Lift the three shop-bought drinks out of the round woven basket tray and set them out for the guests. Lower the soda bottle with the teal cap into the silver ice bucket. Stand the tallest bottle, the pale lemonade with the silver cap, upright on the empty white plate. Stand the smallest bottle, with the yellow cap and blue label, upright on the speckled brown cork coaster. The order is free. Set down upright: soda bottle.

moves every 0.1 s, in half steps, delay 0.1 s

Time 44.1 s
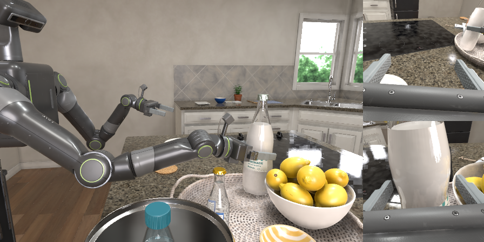C512 R565562423592521533534500406108e442563392 L486547519593521471471500404110e386589544

R513502507
R509498505
R504498504
hold
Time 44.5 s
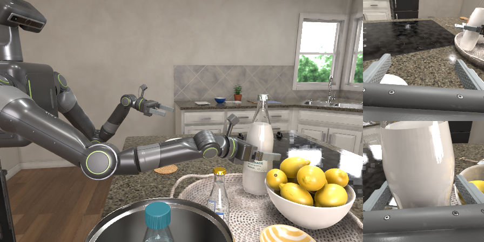C512 R568563424592521533534500406108e445559395 L486547519593521471471500404110e386589544

R496498500500498500500
hold
R496498498
hold
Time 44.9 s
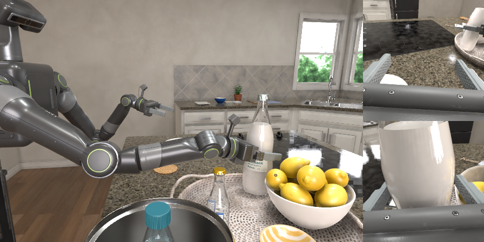C512 R569563424592521534535500406108e446557395 L486547519593521471471500404110e386589544

hold
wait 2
R494494501
R492494501
hold
